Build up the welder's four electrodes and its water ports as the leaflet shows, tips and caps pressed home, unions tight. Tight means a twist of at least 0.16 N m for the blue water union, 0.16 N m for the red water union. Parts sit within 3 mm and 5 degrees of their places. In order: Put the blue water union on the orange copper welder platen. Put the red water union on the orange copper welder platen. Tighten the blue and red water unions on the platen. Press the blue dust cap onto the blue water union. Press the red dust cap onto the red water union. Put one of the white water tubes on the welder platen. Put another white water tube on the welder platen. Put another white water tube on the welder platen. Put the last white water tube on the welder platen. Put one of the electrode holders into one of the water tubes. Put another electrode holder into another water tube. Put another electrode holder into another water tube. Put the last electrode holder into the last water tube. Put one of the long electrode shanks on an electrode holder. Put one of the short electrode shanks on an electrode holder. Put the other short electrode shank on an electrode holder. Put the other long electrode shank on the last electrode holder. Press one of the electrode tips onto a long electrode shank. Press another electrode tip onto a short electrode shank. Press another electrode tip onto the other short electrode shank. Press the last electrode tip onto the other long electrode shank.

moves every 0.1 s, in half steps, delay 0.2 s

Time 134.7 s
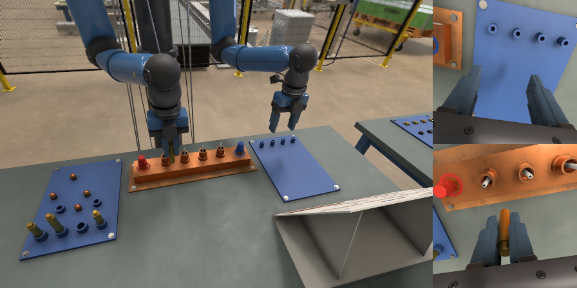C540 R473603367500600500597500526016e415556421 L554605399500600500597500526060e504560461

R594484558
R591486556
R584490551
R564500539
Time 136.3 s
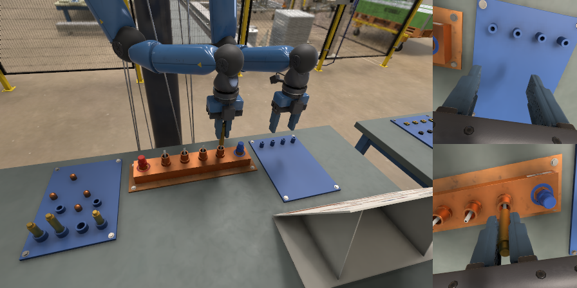C540 R503605386500600500597500526016e432550422 L554605399500600500597500526060e504560461

R500522500
R500528500
R500532500
R500522500
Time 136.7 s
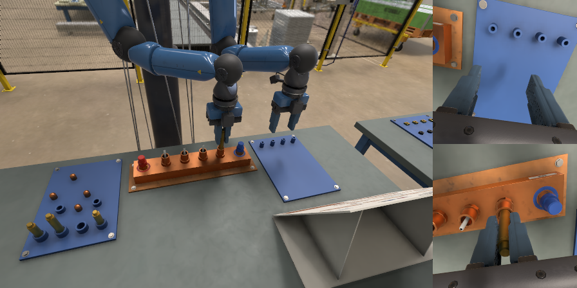C540 R503611386500600500597500526016e432550422 L554605399500600500597500526060e504560461

hold
hold
R500500500500500500512
hold
hold
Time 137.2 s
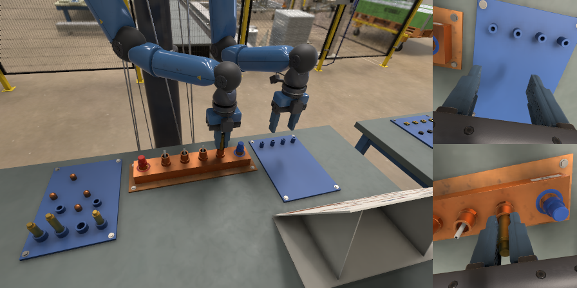C540 R504614386500600500597500526016e432549422 L554605399500600500597500526060e504560461

hold
hold
hold
R500500497
R503500481
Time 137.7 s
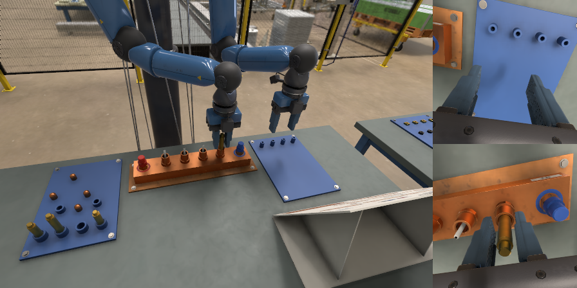C540 R504614386500600500597500526028e432549422 L554605399500600500597500526060e504560461

R505500458
R493498431
R475500415
R449500416
